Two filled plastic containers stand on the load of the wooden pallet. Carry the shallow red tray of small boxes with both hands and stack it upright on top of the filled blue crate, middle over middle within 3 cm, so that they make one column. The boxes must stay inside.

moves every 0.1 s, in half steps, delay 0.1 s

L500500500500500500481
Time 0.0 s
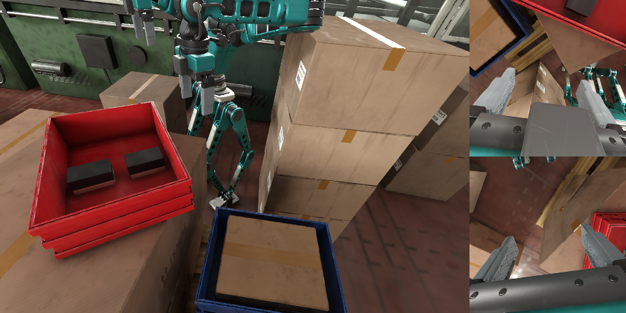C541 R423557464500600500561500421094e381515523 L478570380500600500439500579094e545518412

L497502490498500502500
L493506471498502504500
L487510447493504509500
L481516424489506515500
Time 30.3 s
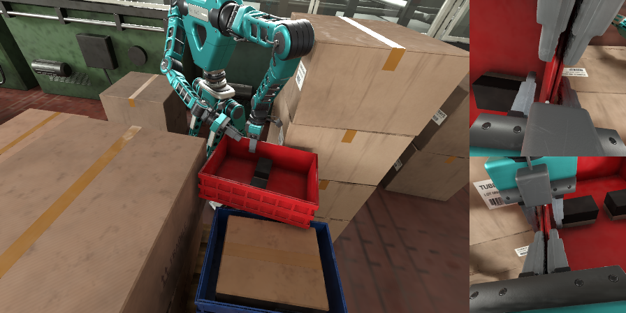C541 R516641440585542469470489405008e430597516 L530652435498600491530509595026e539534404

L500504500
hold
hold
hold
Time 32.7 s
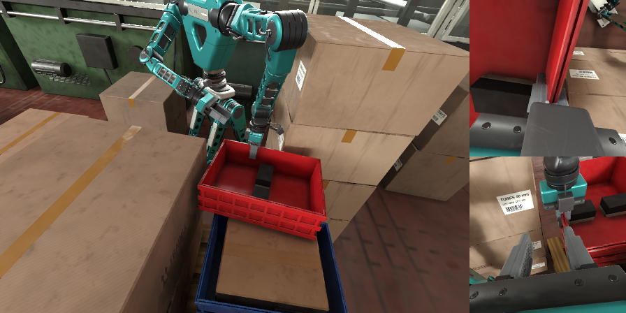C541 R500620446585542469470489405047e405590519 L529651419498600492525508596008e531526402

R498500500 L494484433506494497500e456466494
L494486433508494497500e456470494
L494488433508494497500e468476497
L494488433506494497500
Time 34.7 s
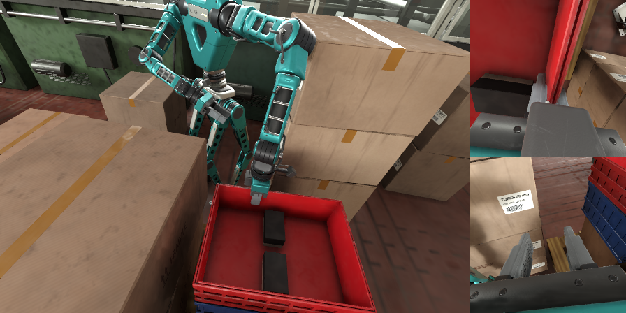C541 R500620446585542469470489405047e405590519 L526646360500600500512500599008e540534404

hold
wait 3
R500502498
hold
hold
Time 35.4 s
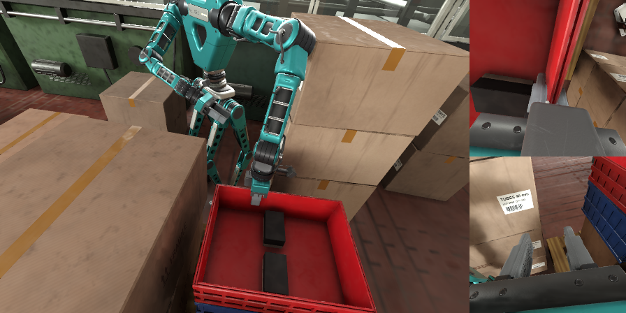C541 R500621446585542469470489405047e406590519 L526646360500600500512500599008e540534404

hold
L500492500500500500500
hold
hold
hold
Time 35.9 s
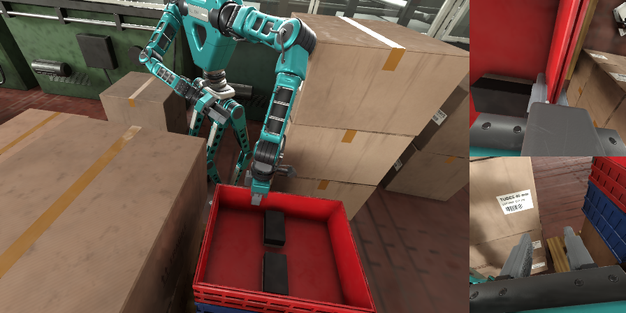C541 R500621446585542469470490405047e406590519 L527645360500600501512499599008e540533404

L500490500500500500500
hold
hold
hold
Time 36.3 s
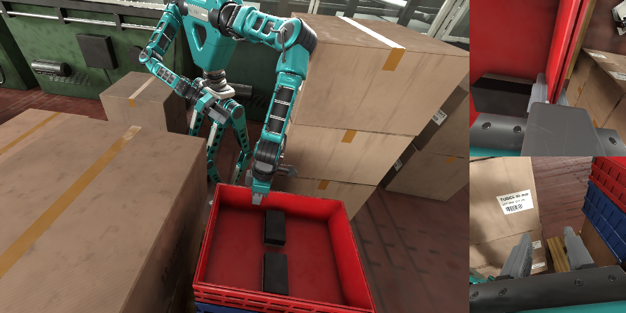C541 R500621446585542469470490405047e406590519 L527645360500600501512499599008e540533405

L498496500
L498504500498500500540
L498502500498500500540
L498498500500500500540
L500500502502500500534
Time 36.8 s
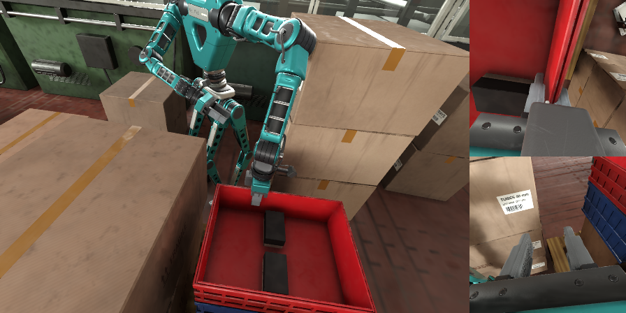C541 R500621446585542469470489405047e406590519 L526645359500600500512500599022e540533405

hold
hold
hold
hold
